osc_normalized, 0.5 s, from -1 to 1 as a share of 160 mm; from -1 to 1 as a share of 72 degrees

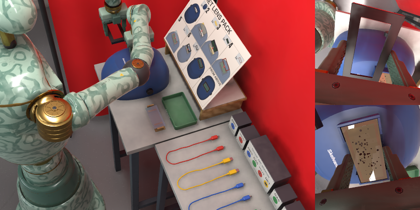R 523 37 1037, 1 0 -100, 97 -25 1, 50. L 493 172 1074, 1 0 -100, 97 -26 1, 66. Base. Camera -110 -893 2249, 36 45 -81, 81 -58 4

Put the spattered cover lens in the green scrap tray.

[0.033, -0.311, 0.183, -0.001, -0.010, -0.007, 0.14, 0.000, 0.000, 0.000, 0.000, 0.000, 0.000, -0.02, 0.000, 0.000, 0.000]
